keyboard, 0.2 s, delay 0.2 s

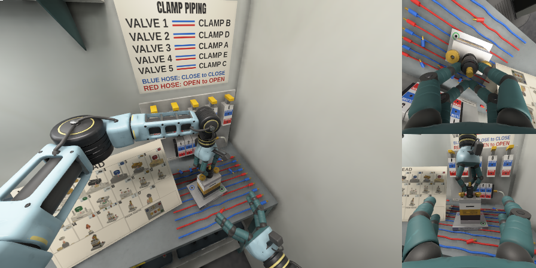R 112 463 205, -51 -7 86, 86 0 51, 112, tips 19 -66 131, 19 66 131, -19 66 131, -19 -66 131. L 19 452 357, 0 100 0, -63 0 -77, 24, tips 19 21 131, 19 -19 131, -19 -6 130, -19 5 130. Base. Camera 1474, 0 62 78, 100 0 0

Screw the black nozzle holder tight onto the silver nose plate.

L> x15
